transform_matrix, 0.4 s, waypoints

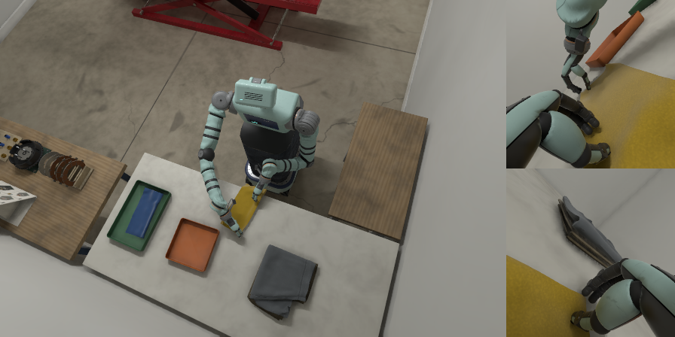R 688 60 19, 20 26 -95, 57 76 32, 22, tips 13 22 105, 18 57 105, 3 57 105. L 474 82 18, 32 -5 -95, -94 12 -33, 23, tips 13 -22 104, 18 -57 105, 4 -57 105. Base. Camera 826 362 1580, -30 -21 -93, -35 93 -10
right matrix: -0.800 0.568 0.195 0.688 0.600 0.757 0.257 0.060 -0.002 0.323 -0.946 0.019; gripper: 0.022; thumb: 0.013 0.022 0.105; index: 0.018 0.057 0.105; middle: 0.003 0.057 0.105
left matrix: -0.133 -0.937 0.324 0.474 -0.991 0.125 -0.046 0.082 0.002 -0.327 -0.945 0.018; gripper: 0.023; thumb: 0.013 -0.022 0.104; index: 0.018 -0.057 0.105; middle: 0.004 -0.057 0.105
base: 0.000 0.000 0.000

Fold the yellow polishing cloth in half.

right matrix: -0.807 0.558 0.191 0.688 0.590 0.764 0.261 0.067 0.000 0.324 -0.946 0.016; gripper: 0.023; thumb: 0.014 0.021 0.105; index: 0.018 0.056 0.105
left matrix: -0.109 -0.940 0.325 0.473 -0.994 0.102 -0.038 0.082 0.003 -0.327 -0.945 0.016; gripper: 0.028; thumb: 0.013 -0.016 0.106
